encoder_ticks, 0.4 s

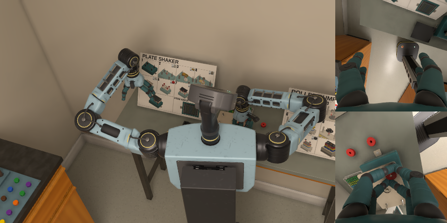R joints 82 42 -94 116 -100 84 111, 400 -113 104, 0 0 -100, -80 59 0, 0, tips 19 1 126, 19 7 132, -19 0 127, -19 -7 132. L joints 110 78 -80 113 -73 115 -51, 379 347 344, 0 0 -100, 0 -100 0, 112, tips 19 66 131, 19 -66 131, -19 -66 131, -19 66 131. Torso joints 783. Base. Camera -830 -96 1638, 64 17 -75, 12 -99 -12
2979,2523,976,3364,911,3003,3313,0,19,1,126,19,7,132,-19,0,127,-19,-7,132,3296,2932,1141,3334,1213,3358,1473,112,19,66,131,19,-66,131,-19,-66,131,-19,66,131,783,0,0,2048

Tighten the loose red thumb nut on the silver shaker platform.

2959,2522,998,3363,903,3019,3933,0,18,30,102,19,-41,77,-19,-41,82,-19,41,76,3297,2931,1142,3333,1214,3359,1473,112,19,66,131,19,-66,131,-19,-66,131,-19,66,131,782,0,0,2048
